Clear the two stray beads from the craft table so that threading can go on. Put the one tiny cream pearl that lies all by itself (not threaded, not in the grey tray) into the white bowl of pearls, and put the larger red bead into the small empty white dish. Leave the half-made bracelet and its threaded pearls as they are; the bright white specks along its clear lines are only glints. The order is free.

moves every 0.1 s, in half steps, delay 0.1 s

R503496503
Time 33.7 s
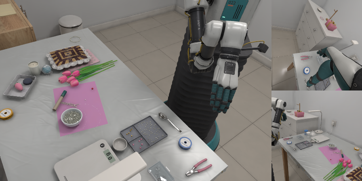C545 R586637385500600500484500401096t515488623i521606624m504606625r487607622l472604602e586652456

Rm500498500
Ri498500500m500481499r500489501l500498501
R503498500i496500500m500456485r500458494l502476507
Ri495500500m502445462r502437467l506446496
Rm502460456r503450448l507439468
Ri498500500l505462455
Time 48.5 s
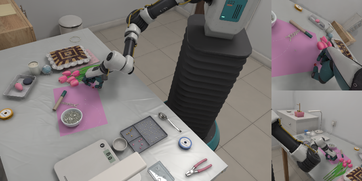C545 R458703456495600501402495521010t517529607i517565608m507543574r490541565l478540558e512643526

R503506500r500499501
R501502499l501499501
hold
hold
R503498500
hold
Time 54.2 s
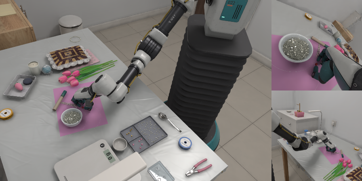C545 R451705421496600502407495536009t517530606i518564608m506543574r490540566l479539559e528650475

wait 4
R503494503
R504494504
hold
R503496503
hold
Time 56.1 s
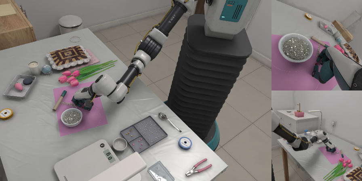C545 R451705421495600502407495536004t517533605i518561607m506544572r490540564l479539558e528650475

Rt500503501l500500502
Rt500503500i501495500
Rt500503500i501495500
Rt500498500i500499500
Rt500500499i500498498m500500498r500500498l500500499
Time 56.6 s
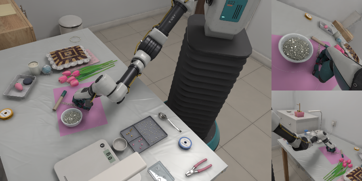C545 R451705421495600502407495536000t518536606i519556609m506543574r490540566l479539559e528650475

Rm500500497r500500497l500500498
Rt500503499i500497499m500500497l501500497
Ri500498500m500500497r500500497
Rm500500497l500501498
Rr500501498
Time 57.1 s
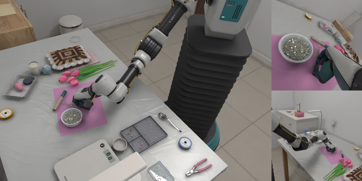C545 R451705421495600502407495536000t517536606i519556608m506543570r490540563l479539556e528650475

R503494503
R503488503
R503482500
R503474500
R503470500
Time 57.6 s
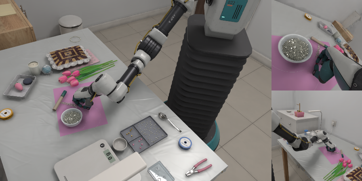C545 R451704421495600502407495536000t517536606i519556608m506543569r490541561l478540555e527650475

R504470502
R503476500
R503484500
hold
hold
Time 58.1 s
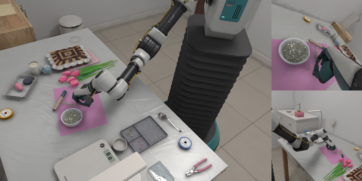C545 R452699421495600502407495536000t517536606i519556608m506543569r490541561l478540555e526650476

hold
R510482494496498501500
R522466483490494504500
R536450468483488505500
R548446457478484506500
R552452451471482507500
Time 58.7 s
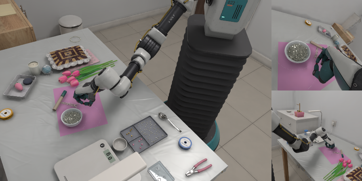C545 R455694417494600496406495532000t517536606i519556608m506543569r490541561l478540555e527651479

R554468452470480508500
R551484452468478507500
R549492453468478507500
R551496452470478505500
R554496446473474505500
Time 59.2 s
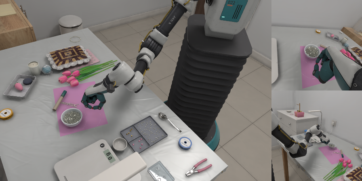C545 R467687404491595470402496517000t517536606i519556608m506543569r490541561l478540555e531657486

R559498440479470503500
R562498437483466502500
R565498434490464498500
R563496433496464496500
R561496433502464496500
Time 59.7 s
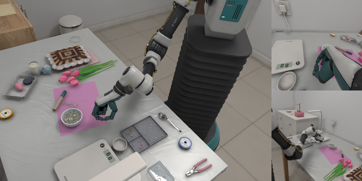C545 R482687388499589453400495492000t517536606i519556608m506543569r490541561l478540555e538661486

R560502436503464495500
R556516442503466495500
R545532452502472496500
R530544471501482499500
R518546484500490500500
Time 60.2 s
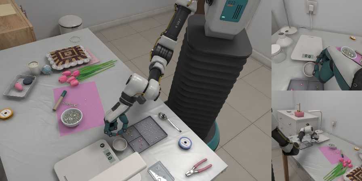C545 R496691373516589458407500464000t517536606i519556608m506543569r490541561l478540555e544660476

R509540495
R503526500
R501512501
hold
hold
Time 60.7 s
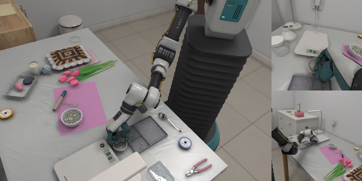C545 R498700371518589459408500460000t517536606i519556608m506543569r490541561l478540555e546660474

Rt501502499i500498498
hold
R501494501t500501499i500499499
R501492501t499500500i500500501
R501490501t500498500i500502500
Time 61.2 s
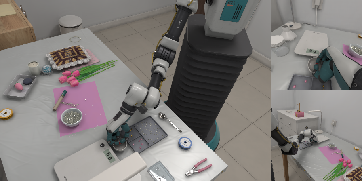C545 R498700371518589459408500460000t518536606i519556608m506543569r490541561l478540555e547660474

R501490501t500495501i500504500
R501478501t500496500i499506500m500500501r500500501l500500501
R500456506t500499500m500500502r500500502l500500502
R487438522500502500500m500500504l501499503
R470438551499506501500m500500502r500500502
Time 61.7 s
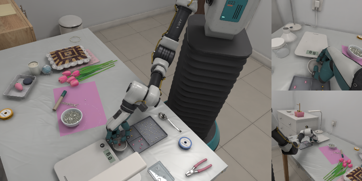C545 R498696371518589458408500460006t517532606i518561608m506543570r490541562l478540556e546660475

R452452578499510501500i500500499m500500502r500500502l500500502
R442474594497512503500m500500502l500500501
R437490601497512503500r500500502l500500501
R436498603498512504500r500499501
R435496601498512504500
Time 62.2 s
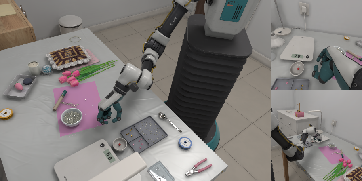C545 R486687389513589456405497468005t517533606i518562608m506543573r490541565l479539559e533660493

R435496601498512504500
R436496603500512503500m500500501
R436496603500512503500
R436496603505512503500
R437496601514512504500
